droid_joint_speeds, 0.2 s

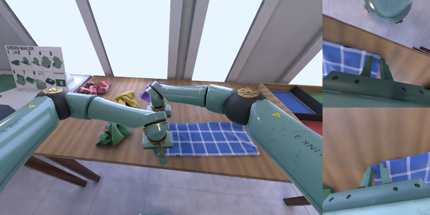R joints 97 -5 -106 60 -114 92 32, 541 44 13, -2 -5 -100, 11 -99 5, 21. L joints 92 21 -102 115 -135 93 75, 395 32 14, 3 -5 -100, -11 99 -5, 22. Torso joints 238. Base. Head 5 45. Camera 190 7 494, 70 6 -71, 9 -100 0

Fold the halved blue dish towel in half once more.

[0.01, 0.00, 0.00, 0.01, 0.00, 0.01, 0.00, 0.83, 0.00, 0.00, 0.00, 0.00, 0.00, 0.00, 0.00, 0.82, 0.000, 0.000, 0.000, 0.00, 0.00, 0.00]
